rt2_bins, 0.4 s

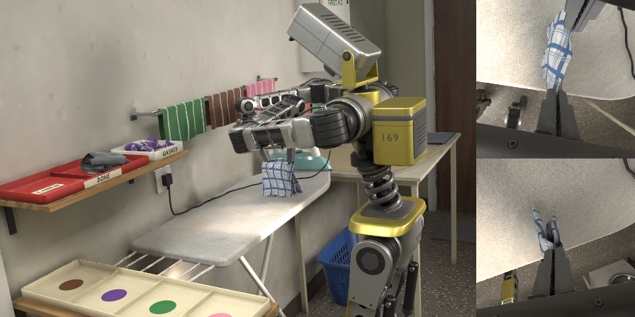R 469 -158 1040, -21 -20 -96, 0 -98 21, 2. L 370 -156 1043, 24 -20 -95, 1 -98 21, 2. Base. Camera -519 1483 1513, 55 -80 -24, -84 -54 -10

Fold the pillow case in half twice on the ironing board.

0 128 127 128 128 128 128 255 128 128 128 128 128 128 254 128 128 128
